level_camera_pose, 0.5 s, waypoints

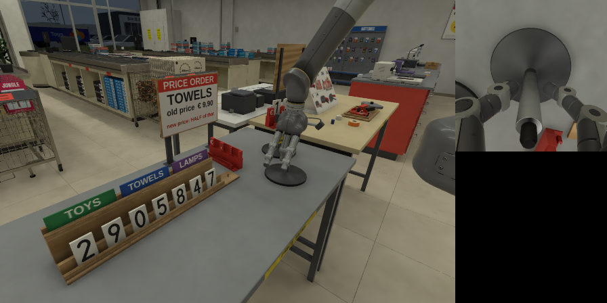R 234 383 778, 0 100 1, -56 1 -83, 33, tips 0 -29 176, 30 125 157, 0 27 178, -30 124 157. Base. Camera 1289, 1 43 90, 100 -2 0
R558596444500600501444501417033t500500500i500500500m500500500r500500500 B500500500

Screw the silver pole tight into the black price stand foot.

R559596444500600500542500409032r500499501
